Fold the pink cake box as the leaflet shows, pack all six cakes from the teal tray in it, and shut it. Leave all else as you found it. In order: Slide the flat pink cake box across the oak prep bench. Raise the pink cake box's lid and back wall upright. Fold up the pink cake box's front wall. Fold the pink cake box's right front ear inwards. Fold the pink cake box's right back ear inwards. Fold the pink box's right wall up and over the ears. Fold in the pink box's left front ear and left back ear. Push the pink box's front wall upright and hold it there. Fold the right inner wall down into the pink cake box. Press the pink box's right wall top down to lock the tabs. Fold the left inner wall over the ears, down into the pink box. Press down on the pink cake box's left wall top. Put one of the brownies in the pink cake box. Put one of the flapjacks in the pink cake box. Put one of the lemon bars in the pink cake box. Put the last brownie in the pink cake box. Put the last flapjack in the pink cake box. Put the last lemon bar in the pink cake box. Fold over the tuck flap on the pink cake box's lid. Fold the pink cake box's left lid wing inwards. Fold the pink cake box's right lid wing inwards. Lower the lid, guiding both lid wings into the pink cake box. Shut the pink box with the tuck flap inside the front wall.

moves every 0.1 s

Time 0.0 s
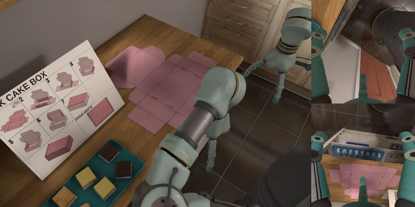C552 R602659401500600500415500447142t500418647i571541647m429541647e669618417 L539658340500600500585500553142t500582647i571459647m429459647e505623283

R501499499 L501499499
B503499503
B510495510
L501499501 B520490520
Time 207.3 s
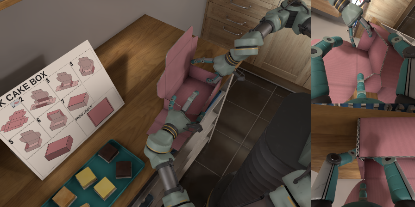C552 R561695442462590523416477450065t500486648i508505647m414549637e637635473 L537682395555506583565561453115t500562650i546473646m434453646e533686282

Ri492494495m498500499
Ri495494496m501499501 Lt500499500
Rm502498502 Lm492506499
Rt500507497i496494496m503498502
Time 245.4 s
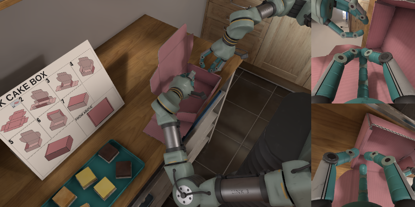C552 R560681442472596504435484426023t500482647i505508646m473516647e639624474 L538676425547525585544577454000t500503646i502493647m492496646e531685311

R500497499497500502500t500506500i499494500m504498500 L498498493499500496500t500483488i476518478m525514480
R497493500492499505500 L491498481499500490500t500506498i498505493m504502494
R495490502487498508500t500506500m504498500 L484498471498500484500t500531502i524490500m479487500
R494488504484498510500t500506500i499498500m504497500 L480498464498500480500t500540501i531486501m469481501
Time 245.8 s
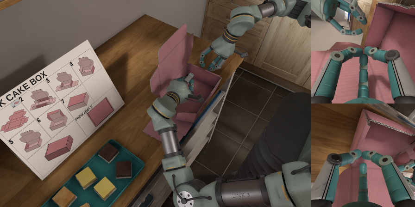C552 R559680442468595497436476427014t500488647i504503646m476514647e641626475 L536676420548522585551572453004t500511645i506494644m491496644e531686308

R493489504482498512500t500506500m504497500 L480498463498500479500i531485502
R493490504482498512500t500506499m504497500 L482498463498500478500i521489500
R493491503481498512500t500506499m504498500 L485499467498500478500
R494492502482498512500m504498500 L487499471497501478500
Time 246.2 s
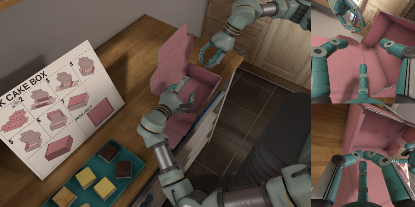C552 R556677443457588478442454432008t500492648i504504647m480511647e648633477 L530676409552511585566557451071t500544647i537479646m462478647e532688300

R494493502482498512500m504498500 L489500478498501482500
R494495501482498512500m504498500 L492503484499500488500
R495496501481498512500m505498500 L495506490499500493500
R495497500481498512500m505497500 L498508494
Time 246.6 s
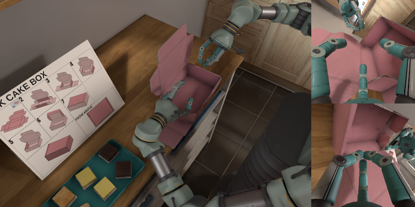C552 R554675443447573457452432444004t500493648i504505647m485509647e653641478 L526677403554504584575544450073t500545647i539477646m461478647e533689296

R496498500482498512500m505497500 L500508497500500499500
R497499500482498512500m505497500 L502507499
R498499499482498512500m505497500 L502507500
R498500498481499512500m505497500 L502506500
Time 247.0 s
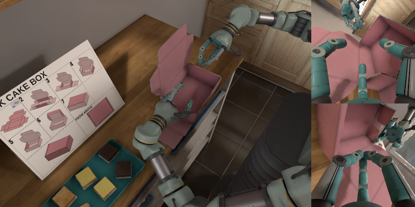C552 R552674442440558444461419456001t500493648i504505647m490506647e657651477 L526679402554504584575544450073t500545647i539477646m463477647e534690296

R497501497484499511500m505497499 L501506499
R497503496487499508500m506497499 L501507499m496501500
R497505496492499506500t500509495i491493494m509495494 Lm494502500
R497509495t500517490i481487486m519489487
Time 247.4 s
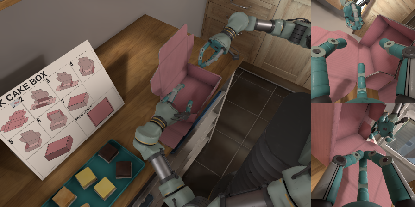C552 R551675441436543436470410470000t500493648i505505648m492504648e658659475 L527680402554504584574545450071t500545647i539477646m468475647e534690296

R498510496t500524484i472482476m527485477 Lm491501500
R498507497499500500500t500526483i470481473m529484475 Lm489501500
Rt500525483m529484475 Lm488501500
Rt500525483 Lm487502500
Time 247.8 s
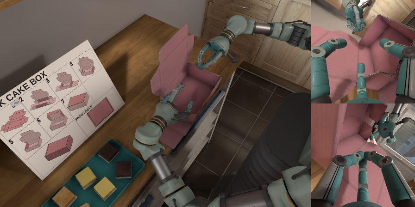C552 R550677440436541435471409471000t500495647i503505647m493503646e658661474 L527680402554504584574545451071t500545647i539477646m468475647e534690296

Lm486502499
Lm485502499
Lm484502499
Lm483502500
Lm482503500
R500499500 Lm482503500
Lm481504499
Lm481504499
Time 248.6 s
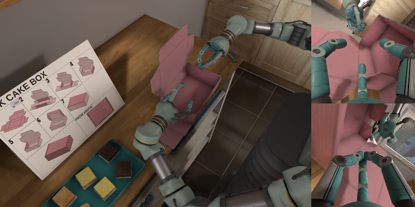C552 R550677440436541435471409471000t500495647i503505647m493503646e658661474 L527679402554504584574546451072t500545647i539477646m464477646e534690296

Lm481504499
Lm481503499
Lm480503499
Lt500496500i497502500m494504500
R499501499 Lt500495500i496503500m501503500
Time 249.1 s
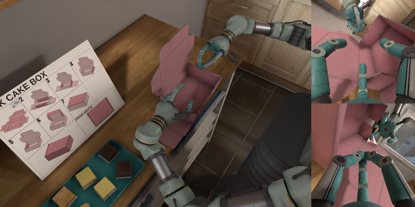C552 R550677440436541435471409471000t500495647i503505647m493503646e658661474 L527679402554504584574546451072t500544647i538477646m463478647e534690296

R499502499 L499507499t500495500m503503500
R500503498 L500506499t500495500i496503500m502503500
R501503498 Lt500496500i496502500
R501503498 L502504499t500496499i496502499m501506499
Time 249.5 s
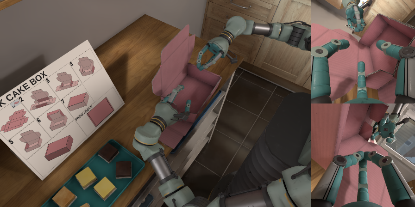C552 R550678440436541435471409471000t500495647i503505647m493503646e658662474 L526681402554504584574545451059t500538647i534480646m472479646e534691296

R501503498 Lt500490497i488507497m508510497
R500503498500501500500 Lt500487496i485509495m512512495
R500503498 Lt500492498i490506498m505507498
Lt500500501i498501501m498501501
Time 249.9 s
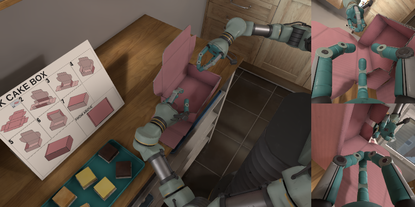C552 R550680440436541435471409472000t500495647i503505647m493503646e658663474 L526682402554504584575544450031t500526643i521488643m483489642e535691295

Lt500505502i504497502m493497503
Lt500506502i506497502m491496503
Lt500505501i506497501m491497502
Lt500504501i505497501m492497502
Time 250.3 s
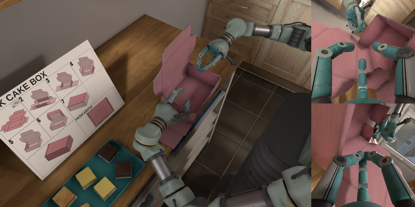C552 R550680440435541435471409472000t500495647i503505647m493503646e658663474 L527681402554504584575544450040t500530645i525486645m479486644e535691295

Lt500503501m492498502
Lt500503501i503498501
Lm493498501
Lm493498501
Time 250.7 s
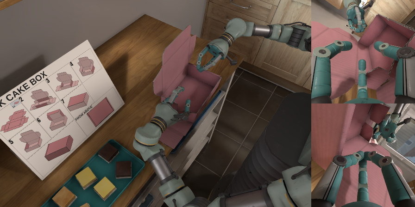C552 R550680440435541435471409472000t500495647i503505647m493503646e658663474 L527681402554504584575544450047t500533646i529483646m477484645e535691295

L500503500t500502500
L500504501m493499501
R500501499 L500505501
R500504500 L500506501
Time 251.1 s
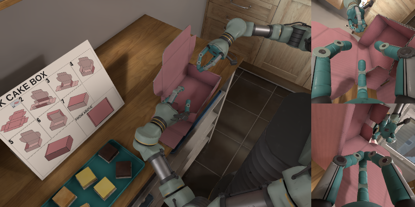C552 R550680440435541435471409472000t500495647i503505647m493503646e658663474 L527681402554504584575544450049t500534646i530483646m477483646e535691296

R500506500
R501507500
R501507500 L500506500
R501507500
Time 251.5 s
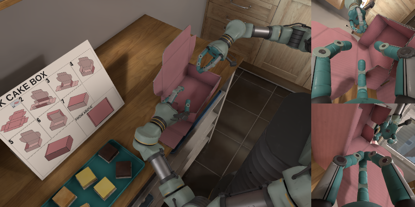C552 R550682440435541435471409472000t500495647i503505647m493503646e658664474 L526681402554504584575544450048t500534646i530483646m477483645e534691296

R501508500
R500510500
R500512499
R500513499
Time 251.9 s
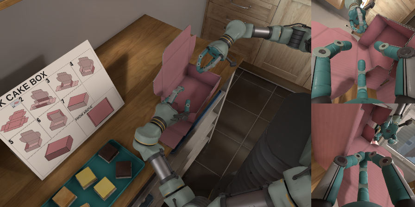C552 R550682440435541436471409471000t500497646i503507647m493505647e658664474 L526681402554504584575544450048t500533646i530483646m477482645e534691296

R500513499
hold
Ri472478473
Rt500520485i472478474m528482476
hold
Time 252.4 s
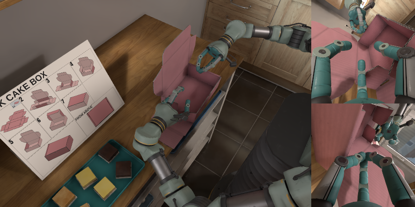C552 R550683440435542436471409470000t500499646i503508647m493506647e658664474 L526681402554504584575544450048t500533646i530483646m477482645e534690296

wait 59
R500505499
R500498499
R500492499
R498488498498500502500t500522484i472478473m529482475
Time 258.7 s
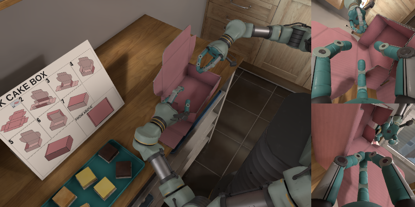C552 R550682440436542436470409470000t500497646i503506647m493504647e658663474 L526682402554504584575544450048t500533646i530483646m478483645e534691296

R492486493497500503500
R486486488
R483491484498499503500
R483496483
